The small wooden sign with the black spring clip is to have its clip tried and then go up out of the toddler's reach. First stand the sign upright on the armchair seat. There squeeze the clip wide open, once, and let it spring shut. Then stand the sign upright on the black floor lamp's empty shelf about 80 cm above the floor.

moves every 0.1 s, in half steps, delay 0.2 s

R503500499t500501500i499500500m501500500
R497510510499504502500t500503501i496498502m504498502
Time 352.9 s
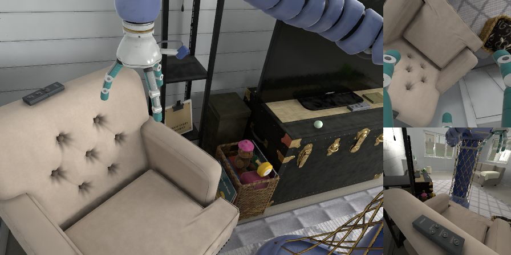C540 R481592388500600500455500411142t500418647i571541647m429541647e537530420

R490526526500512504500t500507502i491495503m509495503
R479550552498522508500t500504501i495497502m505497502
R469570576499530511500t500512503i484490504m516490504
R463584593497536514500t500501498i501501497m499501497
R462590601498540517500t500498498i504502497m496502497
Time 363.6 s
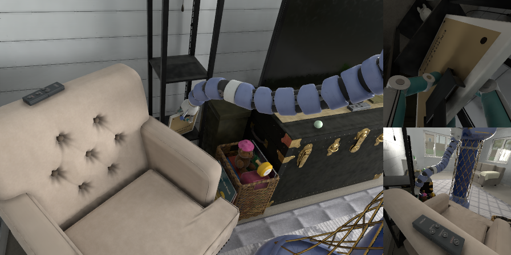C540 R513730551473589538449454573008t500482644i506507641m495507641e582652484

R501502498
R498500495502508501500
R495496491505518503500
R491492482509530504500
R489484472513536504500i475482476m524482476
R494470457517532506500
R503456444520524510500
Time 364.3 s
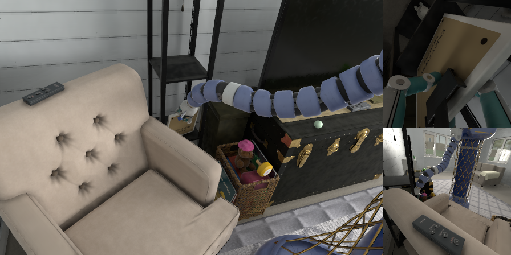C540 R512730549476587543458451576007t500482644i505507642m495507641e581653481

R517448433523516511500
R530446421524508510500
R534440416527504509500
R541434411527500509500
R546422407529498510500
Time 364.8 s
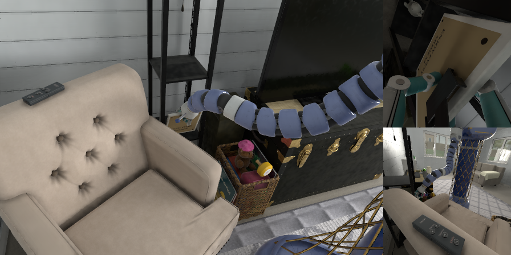C540 R515719536477578558472438573007t500482644i505507642m495507641e582660452

R554414408529494510500i476482476e558504346
R561406412527490509500e560490354
R566398423523484507500
R571396432519482507500
R567394439517480506500
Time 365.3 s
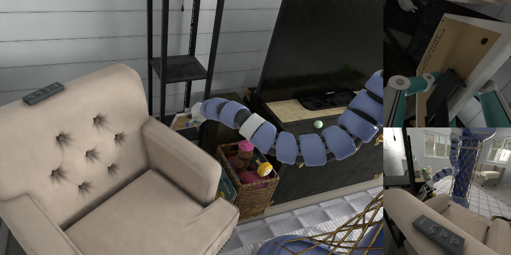C540 R523703520468567567474426561007t500482644i505507641m495507641e591661428

R558402440513482504500
R538412432510486503500
R517426424505490503500
R496440413502494501500
R479450405496498498500
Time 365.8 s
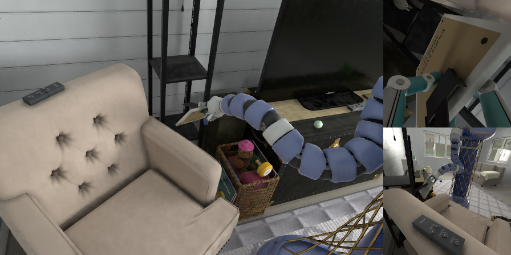C540 R534682506456560567469420551007t500482644i505507641m495507641e604653406

R458468395493502496500
R443482390488506497500
R429488385487508496500e457464450
R422494382485510495500e449464455
R418498380483510494500
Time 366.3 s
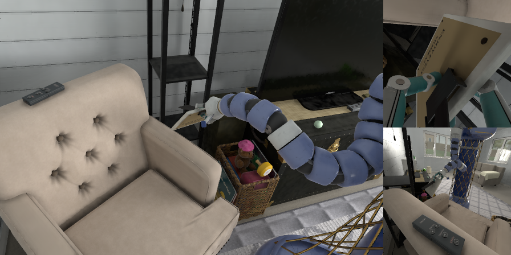C540 R526673485458564564468424556007t500482644i505507641m495507641e601645394

R417498379482512496500
R417500377480510495500
R418492380480512495500
R416492381480510495500
R418494382480510495500
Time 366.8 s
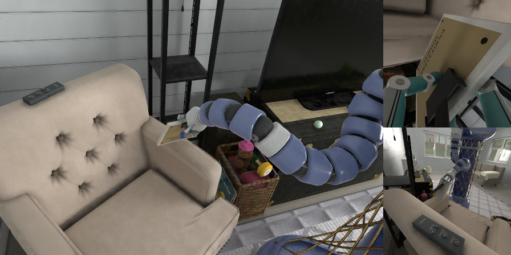C540 R509673461466573559470432567007t500482644i505507641m495507641e589640388

R421498388478510494500
R425506394477512493500
R434518408475514492500
R440532417472514493500
R453546432469516491500
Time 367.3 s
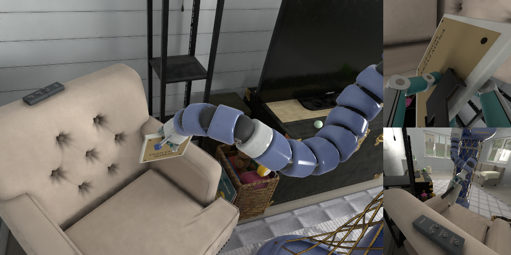C540 R494674439475582551474443578007t500482644i505507641m495507641e574632387

R463560448466518492500
R475578465463520489500
R486592482461522490500
R495606491459524489500
R498610499459524489500
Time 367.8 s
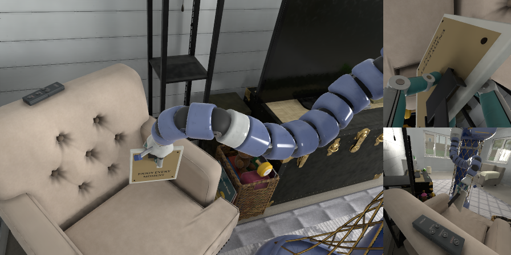C540 R486687428487593535482463591007t500482644i505507641m495507641e561628399

R498612499461522490500
R500612500464518491500e463514611
R503612499470516492500
R504610500474514494500
R500594500479510497500
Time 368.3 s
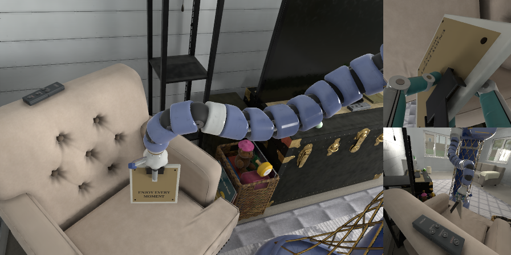C540 R486708428497599515494485599007t500482644i505507641m495507641e555631415

R503580499483508498500
R502554496
R501526498
hold
hold
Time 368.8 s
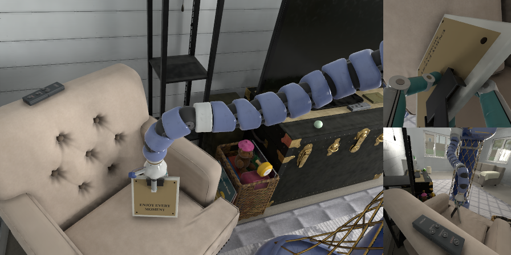C540 R487725428501600505500495600007t500482644i505507641m495507641e549634429

R501500498498500499500
hold
hold
hold
R501508498505500503500
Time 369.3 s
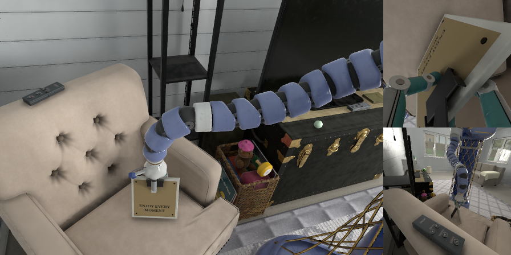C540 R487725428501600503500497600007t500482644i505507641m495507641e549634431

R502514496512500503500
R502520496512500503500
R501518498t500526484m523483477
R500512500t500518490i485488486m515488487
R500506500t500500499i505499500m495499500
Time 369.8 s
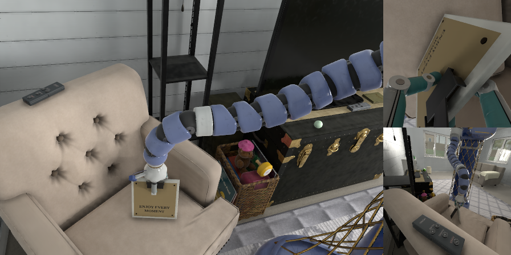C540 R487728427500600508500492600007t500482644i505507641m495507641e549636428

Rt500487502i521508505m479508505
Rt500485503i522509506m478509506
Rt500486503i520509505m480509505
Rt500495501i509505501m491505501
Ri503502500m497502500
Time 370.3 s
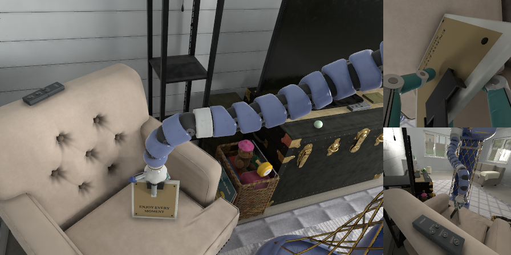C540 R487729427499600509500491600039t500470646i523513646m477513646e549636428

Rt500502500
Ri499500500
Rt500501500
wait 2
R500498500494500499500t500499500i501500500
R501492503485500499500t500498500i502501500m498501500
R500486504473500500500t500498500
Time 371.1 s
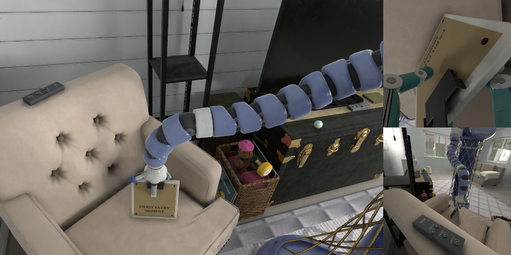C540 R487729428499600509500491600048t500468647i528516647m472516646e549636428

R501482503464500500500t500497500i503501500m497501500
R503480504458500499500i502501500
R503478504456500499500t500497500i503501500m498501500
R502478505453500500500
R500478504453500500500t500497500i502502500m498502500
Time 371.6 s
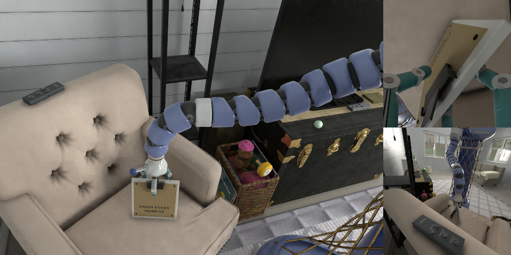C540 R487726428499599488500512599055t500465647i531518647m469518646e550635437

R502478505453500500500
R502478505453500500500t500497500i502502500m497502500
R503478504453500500500i502501500
R503478504455500500500t500498500i502501500m498501500
R500480504462500499500
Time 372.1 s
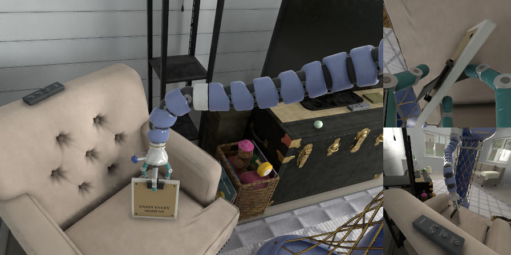C540 R487721428500591458500542591062t500461647i533520647m466520646e549633456

R498484504469500500500
R500490500i501500500
R500494500489500499500
hold
hold
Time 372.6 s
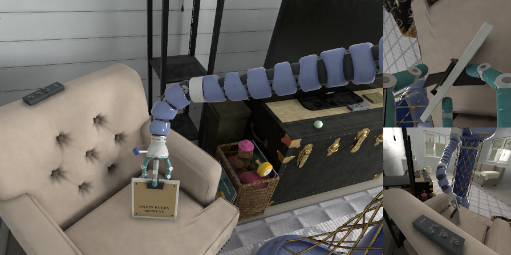C540 R487717428500579439500561579065t500459647i535520647m465520646e546632468

hold
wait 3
R500502496
hold
hold
hold
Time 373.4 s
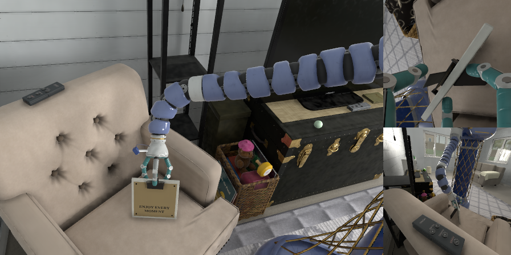C540 R487717428500578438500562578065t500459647i535520647m465520646e545631469

hold
Rt500512500i489494500m510494500
hold
Rt500513500i489494500m510494500
Rt500501500i489493500m510494500
Rt500499499i489492499m511492499
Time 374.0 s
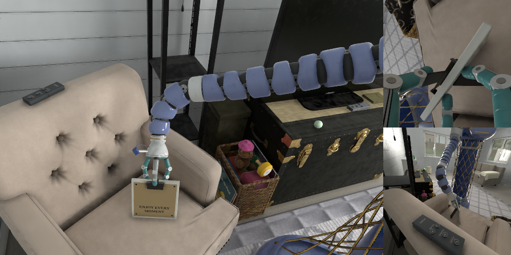C540 R487717428500578438500562578049t500468647i528517647m472517647e545631469

Ri488490499m511491499
Rt500505499i497496498m504496499
Rt500519494i484489490m514490491
Rt500531487i471481478m528482479
Rt500537481i465476468m535477469
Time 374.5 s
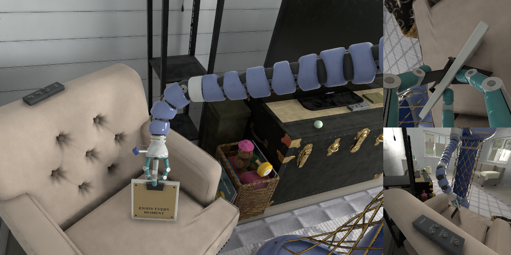C540 R487717428500579438500562579035t500468647i517513647m482513647e545631468

Rt500530484i475480476m525481477
Rt500530484i477482479m523482480
Ri477482479
hold
Rt500528484i478483479m522484480
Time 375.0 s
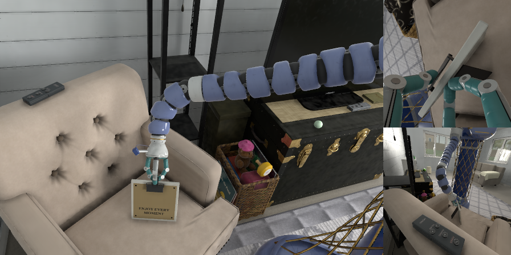C540 R487717428500579438500562579011t500477645i504508640m495507640e545631468

Rt500518491i488489490m512490491
Rt500498499i511503503m489503503
Rt500483502i528513507m472513507
Rt500482502i530514507m470514507
Rt500486501i530513504m471512504
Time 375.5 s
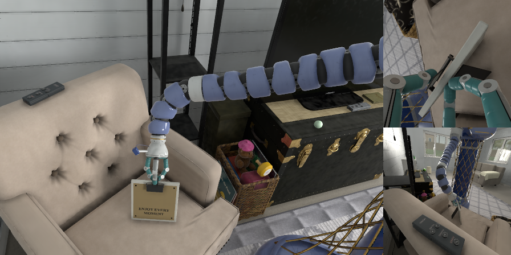C540 R487717428500579438500562579019t500472645i507510641m492509640e545631469

Rt500492500i513504501m488505501
Ri504500500m497501500
R501502498t500501500i499498500m501499500
R505504498503502504500t500503500
R509504495505504507500t500504500m501499500
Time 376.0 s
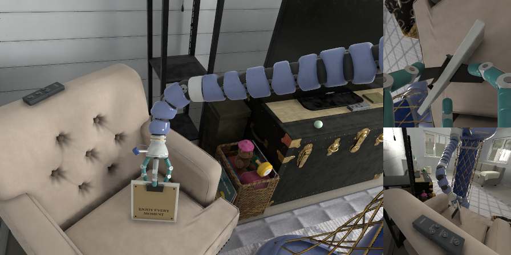C540 R487717428500578438500562578071t500455647i537521647m463522647e545631469

R509504495505506512500e559548484
R513506491505506512500e563550471
R513508491506506514500e562544464
R513506491506508514500e561538456
R508502493507508517500e559538444
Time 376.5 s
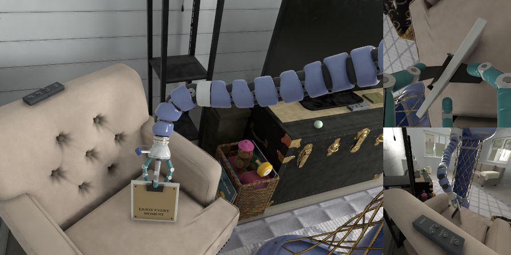C540 R489718427494581441499559581068t500458647i537521647m464521647e555639465

R511502492506508514500e558540431
R510502494508510515500t500499500e553542419
R516506490508510515500
R518508491509510518500
R518510491511510519500t500501500
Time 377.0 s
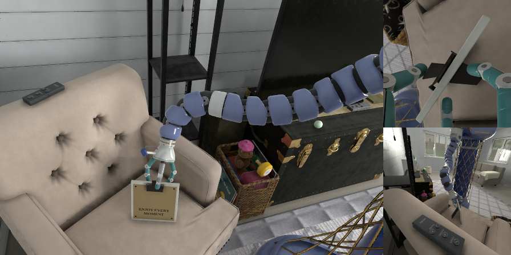C540 R490718426481582446498554584068t500458647i537521647m464521647e567647451

R520512487514512522500
R521514488515514525500
R524516487517514528500t500502499i497499499m502499499
R526518488520516532500t500506499i492496498m508496498e585546395
R527520486524516534500t500502500i498499500m502499500e591546395
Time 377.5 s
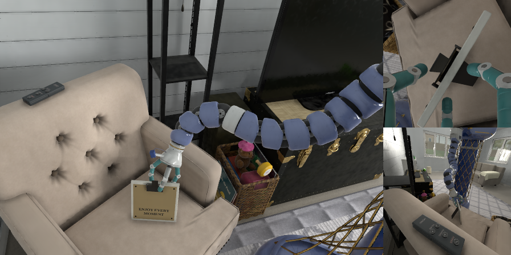C540 R493719426466582454497548588067t500459647i536521647m464521647e577654436

R527524486523518536500t500511498i486492497m514492497
R522522491524518536500t500504501i497498501m502498501
R523528489524518536500t500508498i490494497m510494497
R520524492524518536500t500499501i502501501m498501501
R520524492521516530500t500502500i497498500m502499500
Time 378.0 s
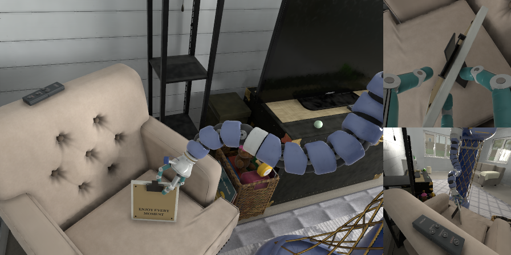C540 R497723424441576472498533594045t500468646i526515645m474515645e598665414

R515518492517512524500t500498501i504502502m497502502
R510512494510508516500
R506510492506504510500t500499501m498501501
hold
hold
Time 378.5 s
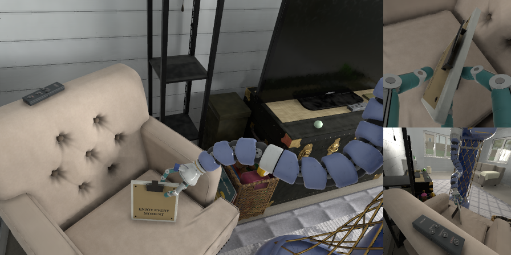C540 R500725424428568485502524597047t500468646i527516647m473516646e609670405

hold
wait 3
R500512500
R500516500
hold
hold
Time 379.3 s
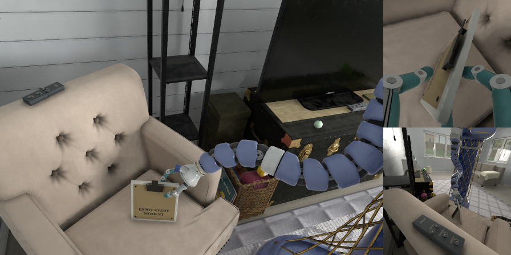C540 R500725424427567485502523597047t500468647i528516647m473516646e609670404

R499510497
hold
hold
Rt500502500i499500500m501500500
Rt500513500i490494500m510494500
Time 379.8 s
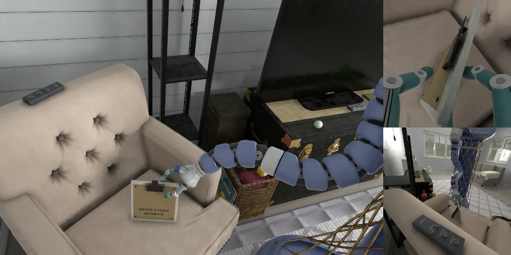C540 R499726424427567485502523597047t500468647i528516647m473516646e609670404

hold
Rt500513500i489494500m510494500
Rt500509500i489494500m511494500
Ri493496500m507496500
Rt500501499i499499499
Rm506495499
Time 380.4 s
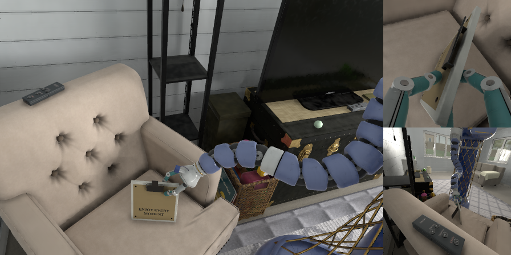C540 R499726424427567485502523597018t500484648i515509647m485509647e609670404

hold
Rm506495499
Rm506495498
Rm507495498
Rt500509496i491495496m511492493
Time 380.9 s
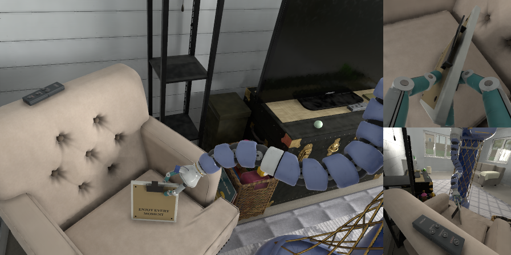C540 R499726424428567485502523597015t500482647i515509646m491507648e609670404

Rt500522489i477486485m525484480
Rt500532479i467481471m534478464
Rt500533477i470481472m531477465
Ri470481472
R503508499t500532478m530476466
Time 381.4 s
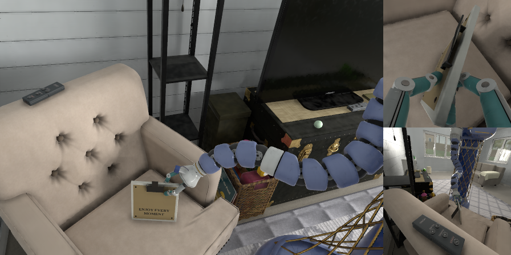C540 R499726424428567485502523597005t500485646i508506643m498506645e609670405

R503506499
hold
hold
hold
hold
R500504500m529475467
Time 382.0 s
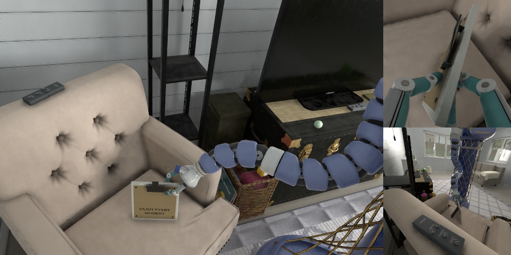C540 R499726424428567485502523597005t500485646i508506643m498507645e609670404

R500494500e499486502
R500476500e500470500
R503458499e501454498
R503438499m531477465e500442496
R503434499e501436494
R501440498e499438497
R501442498e499438497
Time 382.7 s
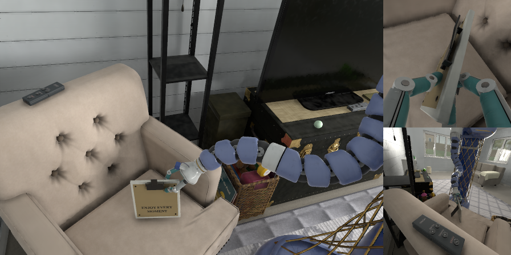C540 R500720424428567485502523597005t500485646i508506643m498507645e609665404

R501444498e500440500
R501440498e501438498
R501442498e501438498
R500442500e499438497
R500444500e501442498
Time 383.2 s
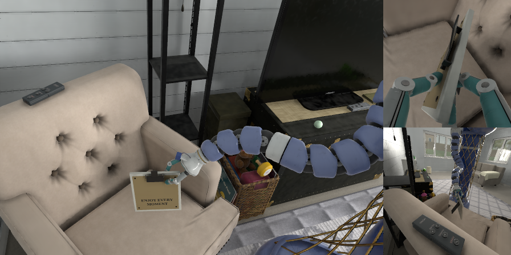C540 R500707424428568485502523597005t500485646i508506643m498507645e609650404

R500452500e500446500
R501468498e501458503
hold
hold
hold
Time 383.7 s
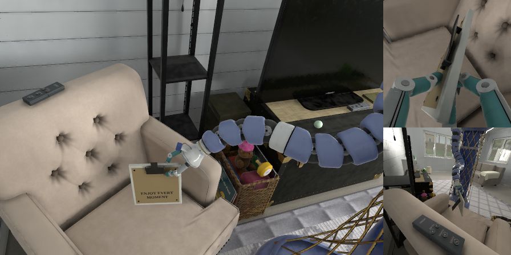C540 R499697424428568485502523597005t500485646i508506643m498507645e609641405

hold
hold
hold
R508480515501508503500
R516460532500516504500
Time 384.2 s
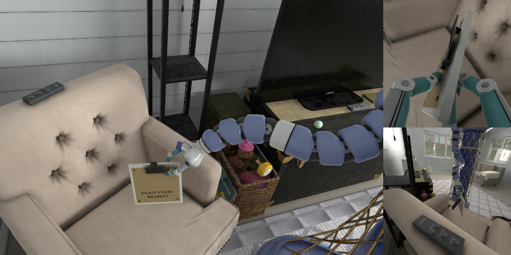C540 R499697424428568485502523597005t500485646i508506643m498507645e609641405

R526432553502526505500
R532412571501534507500
R537400583501538507500
R542398587501542507500
R543400590503542508500e512444466
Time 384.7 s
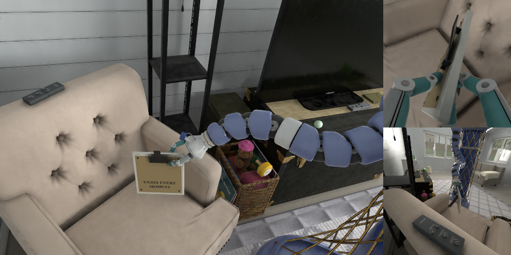C540 R503686433424565496514523596005t500485646i508506643m498507645e612634399

R541400589503544508500e512454475
R541408589503542508500e515472487
R540404591503544508500e509472491
R540408591503544508500e500466491
R541408594503544508500e496472498
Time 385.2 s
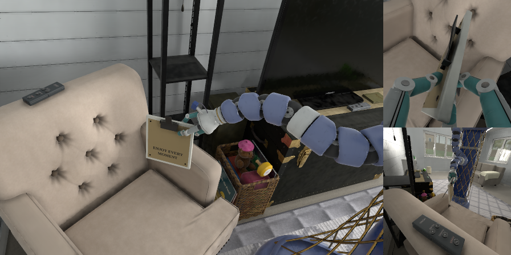C540 R511664452423562518540524589005t500485646i508506643m498507645e615625394

R541412594503544508500e489470499
R544414597503544508500e480464499
R544414602505544509500e470454497
R544416602505544509500e466462506
R543420603505544509500e460466514
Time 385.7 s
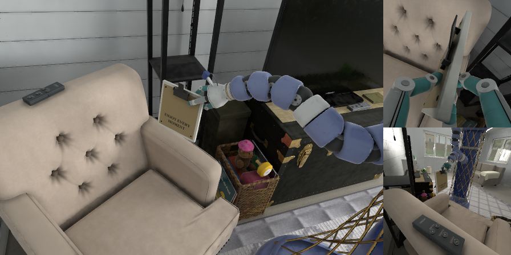C540 R519645471429558540563525574005t500485646i508506643m498507645e612618394

R542422605503544508500e455466520
R536430609503542508500e446466529
R526438611503540508500
R514452613504534506500
R502464614502530505500
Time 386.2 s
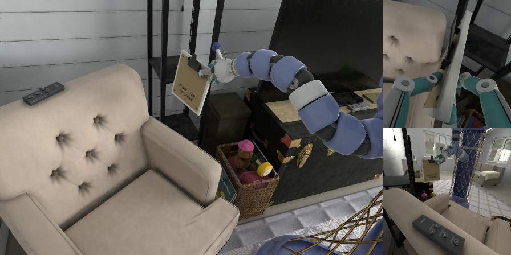C540 R527627494441554560580528553005t500485646i508506643m498507645e602611399

R486476620503522504500
R473486623503518504500
R462498624503512504500
R456500626503510504500
R452504621501506503500
